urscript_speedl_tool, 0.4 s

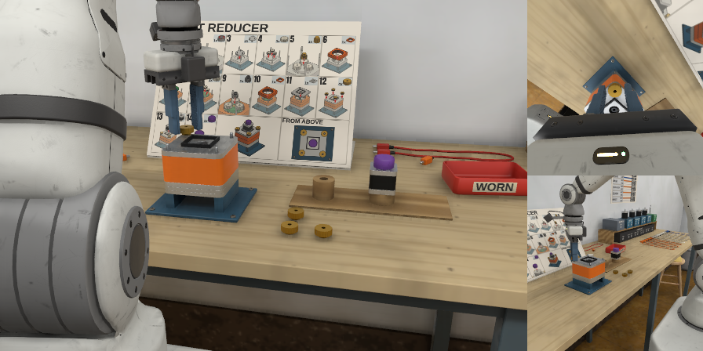R -131 213 810, 0 100 0, 78 0 63, 32. Base. Camera 334, 0 35 94, 100 1 0

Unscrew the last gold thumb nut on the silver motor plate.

speedl(in_tool([0.000, 0.002, 0.000, 0.00, 0.00, 0.79]), a=5)
rq_move(180)
set_base([0.000, 0.000, 0.000])
